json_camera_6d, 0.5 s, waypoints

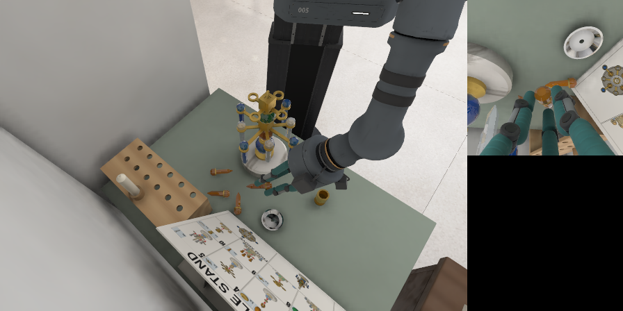R 83 74 665, -51 36 78, 36 91 -18, 26. Base. Camera 706, -7 -50 -86
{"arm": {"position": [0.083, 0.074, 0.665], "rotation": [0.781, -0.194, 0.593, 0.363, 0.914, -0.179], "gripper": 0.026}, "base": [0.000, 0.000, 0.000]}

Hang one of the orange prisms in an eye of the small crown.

{"arm": {"position": [0.088, 0.033, 0.549], "rotation": [0.817, -0.225, 0.530, 0.386, 0.897, -0.214], "gripper": 0.024}, "base": [0.000, 0.000, 0.000]}
